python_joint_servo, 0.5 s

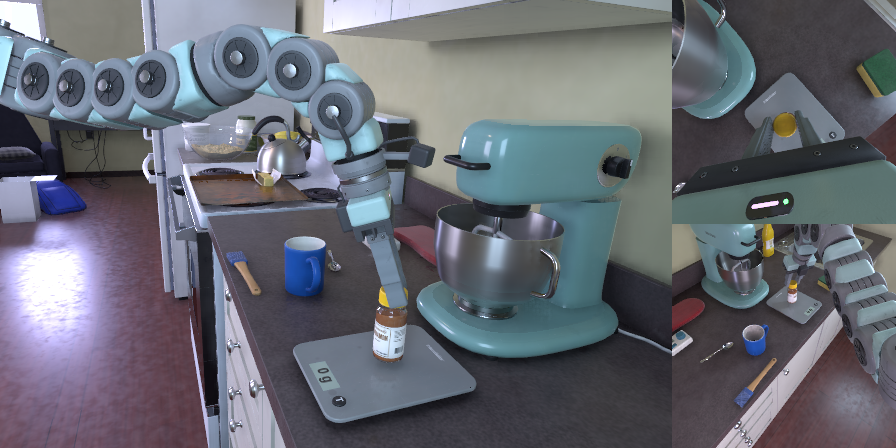R joints -5 23 26 8 19 -30 -8, 744 -370 131, 30 -17 -94, -50 -87 0, 38. Torso joints 457. Base. Camera 441 -856 406, 37 87 -31, 92 -38 5
arm.servo_j([-0.094, 0.408, 0.446, 0.147, 0.337, -0.527, -0.135])
arm.gripper.move(0.038)
torso.move(0.457)
base.move(0.000, 0.000, 0.000)

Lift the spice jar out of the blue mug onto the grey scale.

arm.servo_j([-0.092, 0.405, 0.444, 0.144, 0.341, -0.520, -0.136])
arm.gripper.move(0.058)
